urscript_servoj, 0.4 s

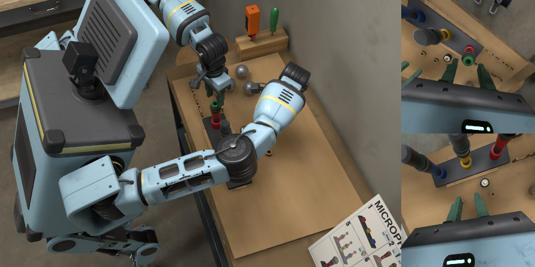R joints 126 15 -100 55 119 -104 52, 564 -125 142, -39 7 -92, 19 98 -1, 28. L joints 145 14 -109 96 -61 74 -92, 463 8 173, -2 -6 -100, -25 97 -6, 45. Torso joints 406. Base. Camera 144 -822 1291, 17 54 -83, 92 -38 -6
servoj([2.1925, 0.2618, -1.7421, 0.9605, 2.0838, -1.8188, 0.9149]) # right
rq_move(189) # right
servoj([2.5320, 0.2425, -1.9019, 1.6689, -1.0630, 1.2917, -1.6119]) # left
rq_move(150) # left
set_torso([0.406])
set_base([0.000, 0.000, 0.0000])

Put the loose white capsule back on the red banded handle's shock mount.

servoj([2.1935, 0.2628, -1.7418, 0.9624, 2.0840, -1.8188, 0.9159]) # right
servoj([2.4506, 0.4236, -1.8177, 1.6733, -0.9494, 1.2018, -1.7501]) # left
rq_move(159) # left
set_base([0.000, 0.000, -0.0002])
